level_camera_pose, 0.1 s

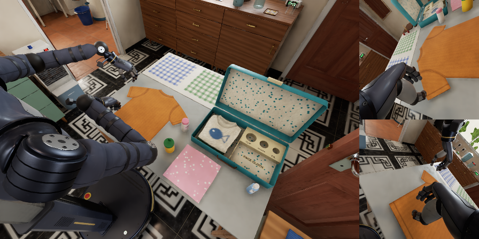R -376 681 530, 0 100 0, 14 0 99, 33, tips 15 25 124, 21 71 125, 4 75 125, -12 74 122, -28 75 109. L -318 672 781, 0 100 0, -100 0 6, 33, tips 15 -25 124, 21 -71 125, 4 -74 125, -12 -74 122, -28 -76 109. Base. Camera 765, -1 82 58, 100 1 0
R406670382500600500514500599033t500500500i500500500m500500500r500500500l500500500 L420668445500600500400500506033t500500500i500500500m500500500r500500500l500500500 B500500500

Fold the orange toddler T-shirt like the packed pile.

R396672384500600500511500599031t500502500i500498500m500498499r500499500l500499500 L419672446500600500401500511034t500503500i501500500m500502500r500501500l500502500
